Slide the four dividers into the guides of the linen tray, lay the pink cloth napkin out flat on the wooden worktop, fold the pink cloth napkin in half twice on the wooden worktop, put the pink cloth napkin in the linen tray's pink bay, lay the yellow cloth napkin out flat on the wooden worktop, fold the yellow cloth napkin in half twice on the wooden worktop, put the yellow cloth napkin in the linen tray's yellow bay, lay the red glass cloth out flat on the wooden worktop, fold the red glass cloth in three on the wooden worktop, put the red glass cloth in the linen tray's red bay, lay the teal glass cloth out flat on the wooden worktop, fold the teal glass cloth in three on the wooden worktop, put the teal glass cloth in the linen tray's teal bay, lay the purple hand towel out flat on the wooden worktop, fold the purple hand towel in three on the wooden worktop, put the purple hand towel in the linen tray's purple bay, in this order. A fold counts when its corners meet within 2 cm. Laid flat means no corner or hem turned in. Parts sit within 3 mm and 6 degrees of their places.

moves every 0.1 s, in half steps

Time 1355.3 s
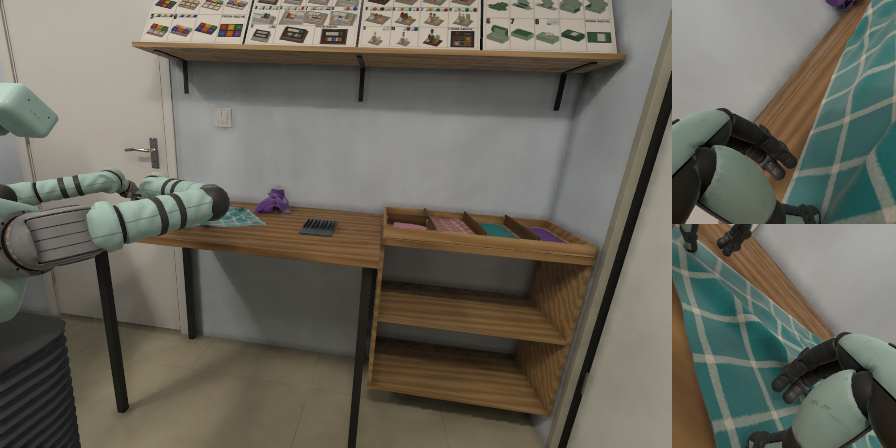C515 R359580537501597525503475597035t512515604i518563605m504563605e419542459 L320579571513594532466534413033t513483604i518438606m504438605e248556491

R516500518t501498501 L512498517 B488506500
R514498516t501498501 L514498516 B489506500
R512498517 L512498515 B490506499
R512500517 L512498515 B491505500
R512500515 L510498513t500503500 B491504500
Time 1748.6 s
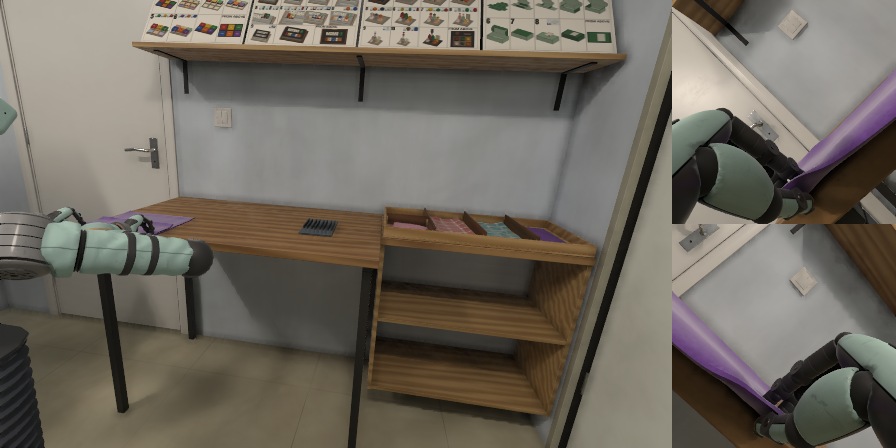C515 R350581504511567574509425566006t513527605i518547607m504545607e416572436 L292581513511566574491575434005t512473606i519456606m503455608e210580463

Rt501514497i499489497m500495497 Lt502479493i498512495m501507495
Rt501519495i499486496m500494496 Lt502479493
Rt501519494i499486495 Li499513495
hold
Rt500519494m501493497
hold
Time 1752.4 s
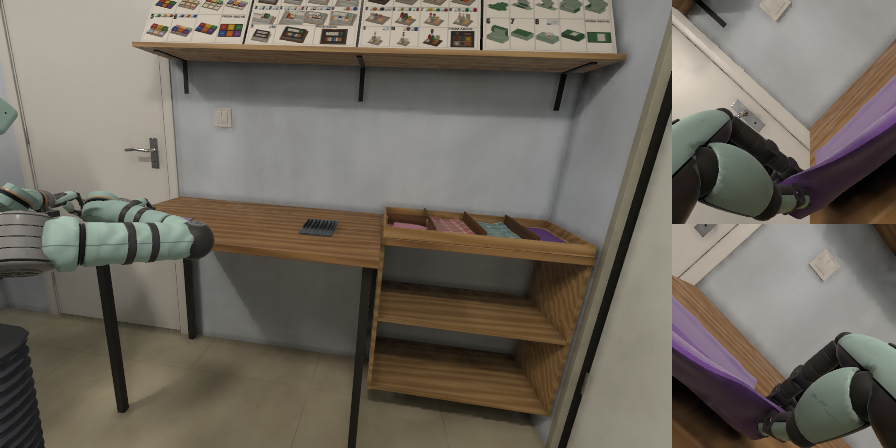C515 R351571507509580560511440579002t512529606i517544606m503543606e415562440 L292570516508579561488561422002t513470606i519455606m503454607e214573469

R501482510488500503500 L501482508488500501500
R501476512482500504500 L503476512480502502500
R504472514476500503500e493464513 L504474514476502503500e514466516
R504470516474498503500 L504472516474502503500
R504470518474498503500 L504470518474502503500
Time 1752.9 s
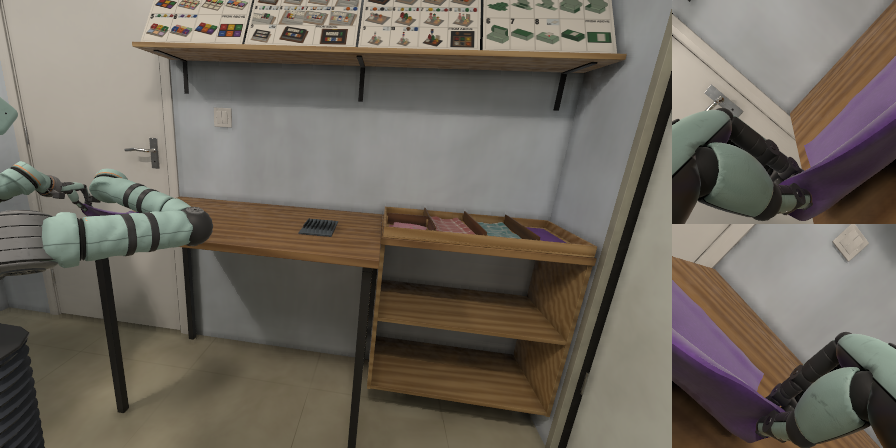C515 R351566511507589545512455588002t512528606i517543606m503542606e413554442 L293566519506589545486546412002t513470606i519456606m503455606e218565472

R502472520474500505500 L504472520474502503500
R503472522474500505500 L505474524474500503500
R505474522474500503500 L505476526474500503500
R505476524474500503500 L505478526474500505500
R505478526474500503500 L505478524474500505500
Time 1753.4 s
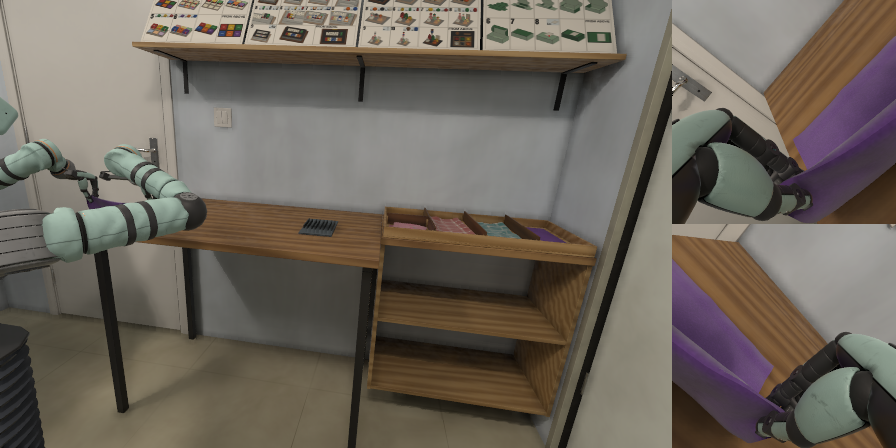C515 R352560517503598521513479597002t512528606i517543606m503542606e408546447 L294560526503598521485521404002t513470606i519456606m503455606e225556476

R505480526474500503500 L505480524474500503500
R503480526474500503500 L505480526474500503500
R503482526476500503500 L505482526474500505500
R503486524476500503500 L505484524476500505500
R503486524476500503500 L503486524478500503500
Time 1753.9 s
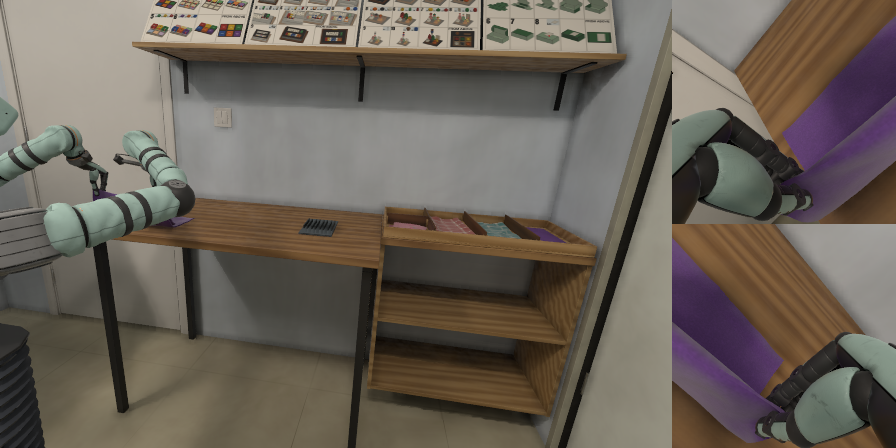C515 R354556525499600493513507599002t512528606i517543606m503542605e399540453 L296556533498600493484493402002t513470606i519456606m503456606e235547479

R502486520480500502500 L502488520480500502500
R502490514486500502500 L502488514486500502500
R503494506 L500490504494500501500
hold
R500496496 L500496496
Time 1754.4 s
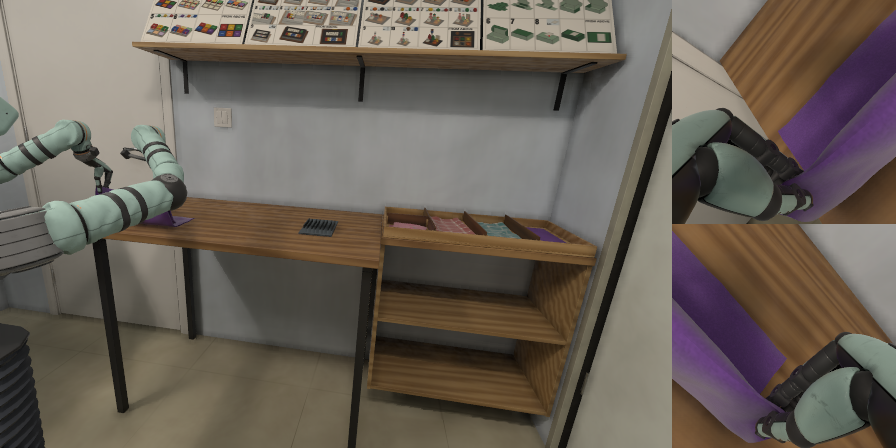C515 R354555528498599484513516598002t512528606i517542606m503542605e393537456 L296555536497599484484484403002t513470606i519456606m503456606e241542480

hold
hold
hold
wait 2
R499496494 L499496494
R499496492 L499496492 B502500500
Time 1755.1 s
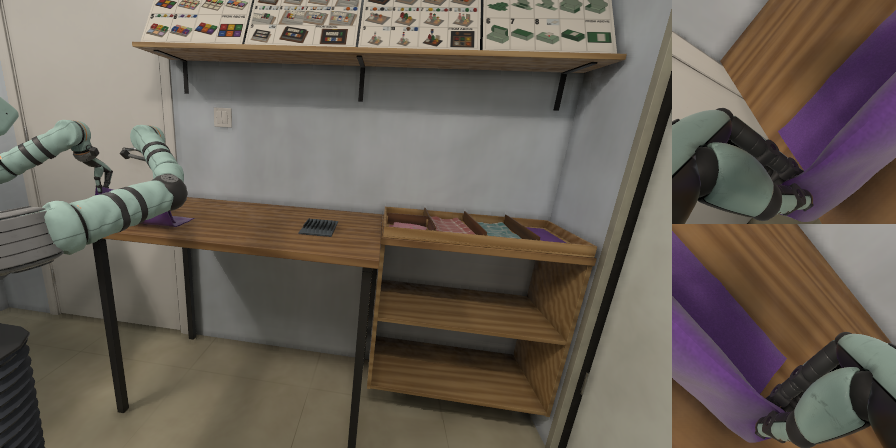C515 R354555527498599485513515598002t512528606i517542606m503542605e393537455 L296555536497599484484484403002t513470606i519456606m503456606e241543480

R499496490 L497496490 B504500500
R499498488498500500500 L499498488 B505500500
R498498486 L498498484 B506500500
R498496482 L498496482 B508500500
R497496478 L496496480 B509500500
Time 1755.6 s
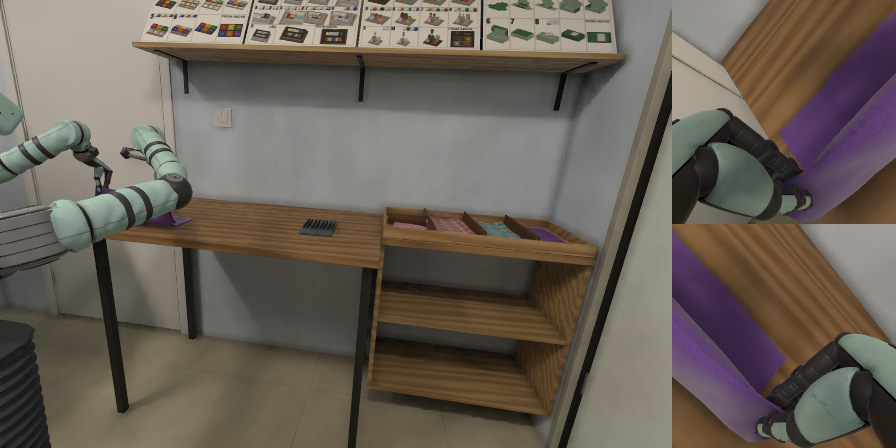C515 R354555527498599484513516598002t512528606i517542606m503542605e395537458 L296554536497599485484484402002t513470606i519456606m503456606e239543483

R497496478 L495498478 B509500500
R497496476 L497496476 B510500500
R497496472 L497494472 B512500501
R497496472 L497496472 B513500501
R495496472 L495498472 B514500500
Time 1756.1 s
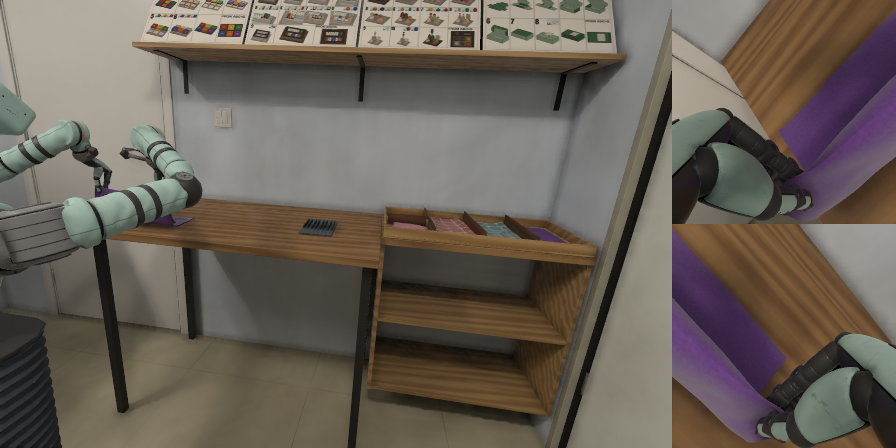C515 R354555527499599484513516598002t512528606i517542606m503542605e400536461 L296555536497599485484484402002t513470606i519456606m503456606e235542488

R494496468 L494498468 B514500500
R494496466 L496496466 B515500500
R496496464 L496494466 B516500500
R496496466 L496496466 B516499500
R496496466 L496498466e490504497 B516499500
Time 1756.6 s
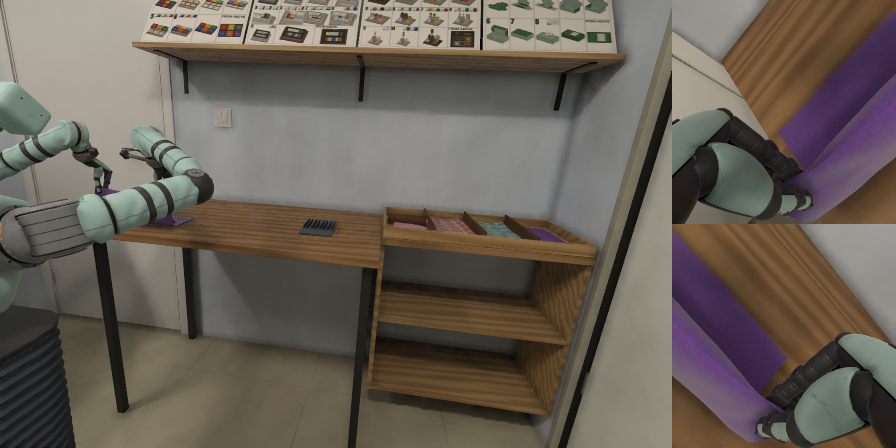C515 R354555527498599484513516598002t512528606i517542606m503542605e406534466 L296555536497599485484485402002t513470606i519456606m503456606e231541495

R496496464 L496496464 B516500501
R496496464 L494496464 B516500501
R494496464498502500500 L494496464 B517500500
R496496466 L496496464 B517500500
R496498466 L496496466 B516500500
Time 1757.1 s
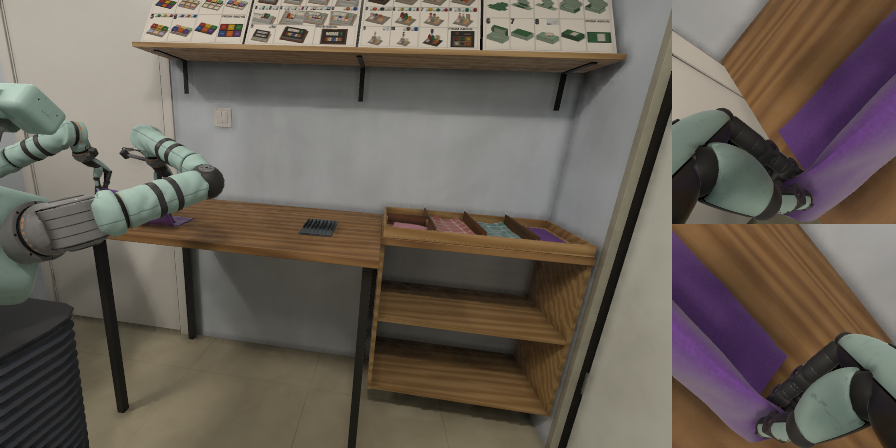C515 R354555527498599484514516598002t512528606i517542606m503542605e411532472 L296555535497599485485484402002t513470606i519456606m503456606e227539502

R496496466 L496496466 B516500500
R496494466 L496494466 B516500500
R496496468e507504495 L496496468 B515500500
R496498468 L496496470 B514500500
R494498470 L494496470 B513500501
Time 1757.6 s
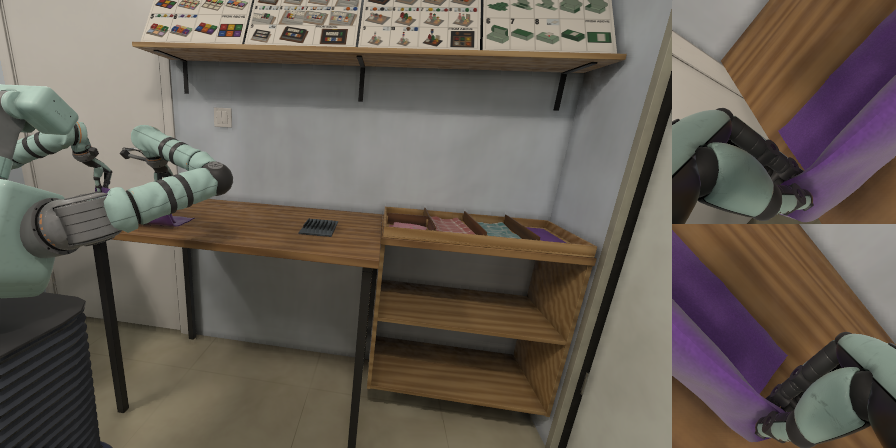C515 R354555527498599484513516598002t512528606i517542606m503542605e416530478 L296555535497599485485485402002t513470606i519456606m503456606e225535509

R495496472 L497496472e496504498 B513500501
R497496474500500500500 L497496474500502500500 B512500500
R497496478 L497498478 B511500500
R497496478 L497498478 B510500500
R498496480 L498496480 B508500500
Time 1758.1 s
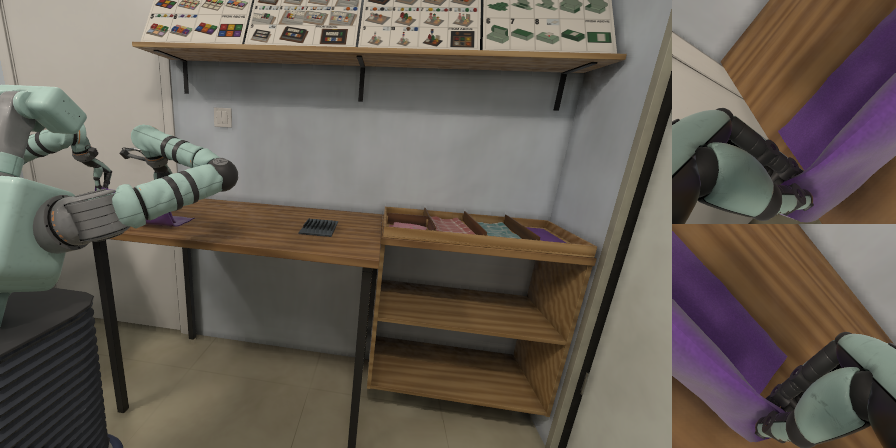C515 R354555527498599484513516598002t512528606i517542606m503542605e418528482 L296555535497599485484485402002t513470606i519456606m503456606e223534514

R498496482 L498496482 B507500500
R496496484 L498494484 B506500500
R497496488 L499496488 B505500500
R499496492 L499496492 B504500500
R499496494 L499496494
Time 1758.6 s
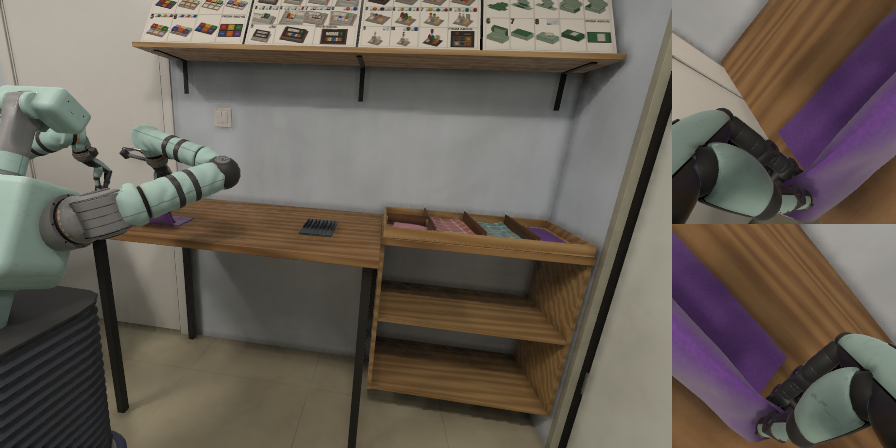C515 R354555527498599484513516598002t512528606i517542606m503542605e419526484 L296555536497599485484484403002t513470606i519456606m503456606e223532516

hold
hold
hold
R500498498
hold
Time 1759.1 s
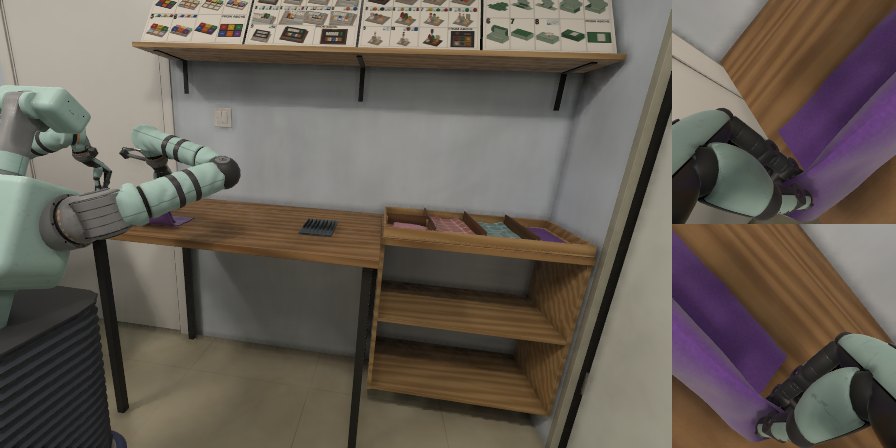C515 R354555527498599484513516598002t512528606i517542606m503542605e419526484 L296555535497599485484484403002t513470606i519456606m503456606e223532516

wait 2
R500496498 L500496498
R501496506496500500500 L501496506496500500500
R502496514492500501500 L502498516492500501500
R503496522490498501500 L503498522490500501500
R505496528486498502500 L501498526488500503500
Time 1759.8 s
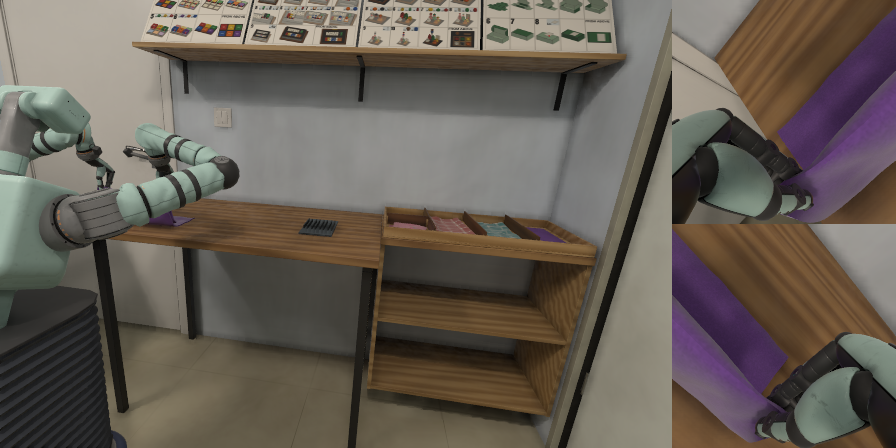C515 R354555529498598480513520597002t512528606i517542605m503542605e418527485 L297555538497598480484480403002t513470606i519456606m503456606e224533517

R506498530484500502500 L501498528484500504500
R503500528484500502500 L503500528482500502500
R501504528482500502500 L505504528482500502500
R501506528482500504500 L505508528484500504500
R503508528482500502500 L505510528484500504500
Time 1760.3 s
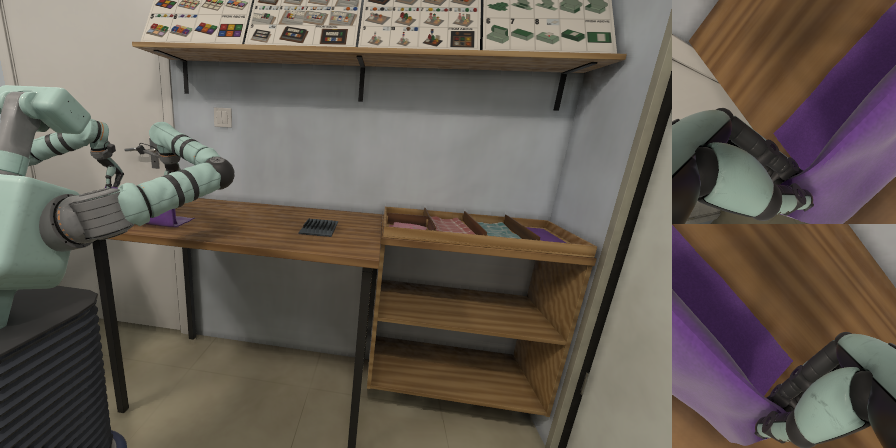C515 R355556538495592462512538592002t512528606i517542605m503542605e413528490 L298556546493593463485463408002t513471606i519456606m503456606e230533519

R505510528484500502500 L503510528484500502500
R503512526486500502500 L503512526484500502500
R503514524486500502500 L505516524486500502500e532522512
R503516524488500501500 L505516522488500501500
R503516522490500501500 L504514520490500501500
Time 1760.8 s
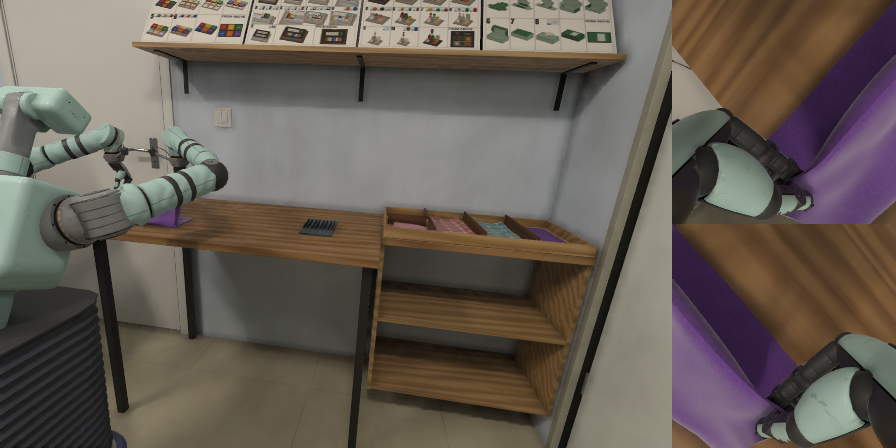C515 R356560545493586449511552585002t512527606i517542605m503541605e406530495 L299561554491586449486449415002t513471606i519457606m503456605e238536522

R504512516492500501500 L502510516492500501500
R503510512494500501500 L501508512494500501500
R503504506496500500500 L501504506
hold
hold
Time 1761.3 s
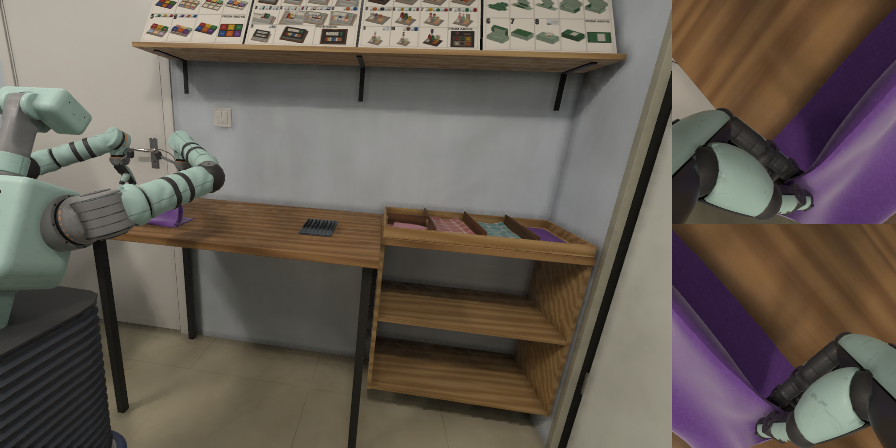C515 R357563549493583444510556582002t512527606i517542605m503541605e404532497 L299563557491583445486444418002t513471606i519457606m503456605e241537522

hold
hold
hold
hold
hold
R500502502498500500500 L500500502498500500500
